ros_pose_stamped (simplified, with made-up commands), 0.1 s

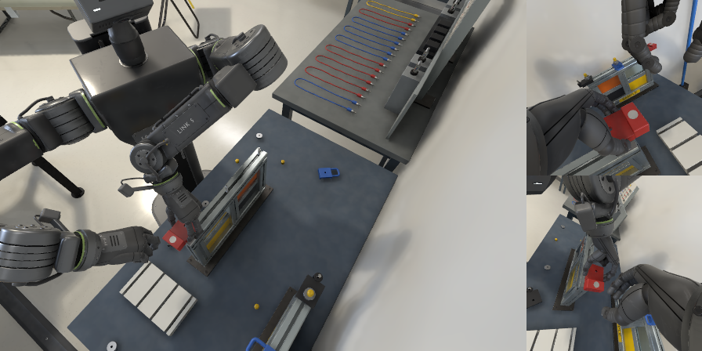R 449 -200 393, 0 0 -100, 17 99 0, 21, tips 13 23 104, 20 56 105, 5 56 105, -8 34 56, -18 33 50. L 426 -111 315, 11 -28 -95, -94 -35 0, 45, tips 13 -10 104, 20 -68 106, 5 -68 105, -8 -35 47, -18 -35 43. Base. Camera 717 -99 965, -40 31 -86, 58 81 2
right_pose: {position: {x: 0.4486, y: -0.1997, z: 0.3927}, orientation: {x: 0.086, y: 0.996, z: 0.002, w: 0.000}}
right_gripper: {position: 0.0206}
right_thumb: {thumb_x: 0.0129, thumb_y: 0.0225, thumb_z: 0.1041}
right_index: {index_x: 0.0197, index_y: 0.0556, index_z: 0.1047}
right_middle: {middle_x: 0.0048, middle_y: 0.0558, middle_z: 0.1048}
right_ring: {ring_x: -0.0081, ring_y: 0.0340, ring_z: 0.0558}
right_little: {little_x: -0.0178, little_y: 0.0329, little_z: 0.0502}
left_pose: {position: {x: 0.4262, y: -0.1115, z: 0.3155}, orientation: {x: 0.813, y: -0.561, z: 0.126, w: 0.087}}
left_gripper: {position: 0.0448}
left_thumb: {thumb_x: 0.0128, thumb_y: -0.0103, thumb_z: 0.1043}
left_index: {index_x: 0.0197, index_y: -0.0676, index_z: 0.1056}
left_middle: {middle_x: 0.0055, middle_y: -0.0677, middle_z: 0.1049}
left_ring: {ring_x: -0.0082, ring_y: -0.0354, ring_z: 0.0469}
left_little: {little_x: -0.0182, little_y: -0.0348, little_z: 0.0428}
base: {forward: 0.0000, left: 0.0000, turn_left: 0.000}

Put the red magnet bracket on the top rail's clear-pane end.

right_pose: {position: {x: 0.4490, y: -0.1987, z: 0.3929}, orientation: {x: 0.086, y: 0.996, z: 0.002, w: 0.000}}
right_thumb: {thumb_x: 0.0130, thumb_y: 0.0224, thumb_z: 0.1041}
right_middle: {middle_x: 0.0044, middle_y: 0.0551, middle_z: 0.1049}
right_ring: {ring_x: -0.0082, ring_y: 0.0340, ring_z: 0.0559}
right_little: {little_x: -0.0176, little_y: 0.0329, little_z: 0.0503}
left_pose: {position: {x: 0.4242, y: -0.1165, z: 0.3098}, orientation: {x: 0.812, y: -0.562, z: 0.128, w: 0.090}}
left_gripper: {position: 0.0299}
left_thumb: {thumb_x: 0.0136, thumb_y: -0.0225, thumb_z: 0.1036}
left_index: {index_x: 0.0198, index_y: -0.0610, index_z: 0.1044}
left_middle: {middle_x: 0.0053, middle_y: -0.0620, middle_z: 0.1035}
left_ring: {ring_x: -0.0082, ring_y: -0.0356, ring_z: 0.0466}
left_little: {little_x: -0.0179, little_y: -0.0348, little_z: 0.0428}
base: {forward: 0.0000, left: -0.0001, turn_left: 0.000}
